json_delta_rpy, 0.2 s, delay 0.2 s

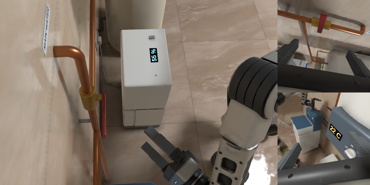R 422 -89 1251, -16 92 -36, 89 29 35, 110. L 241 629 1014, 100 -7 2, -2 2 100, 110. Camera 134 829 1677, 28 -37 -89, -75 -66 4

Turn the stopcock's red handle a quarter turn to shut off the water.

{"left": {"position": {"x": -1.1, "y": -0.4, "z": 0.3}}}
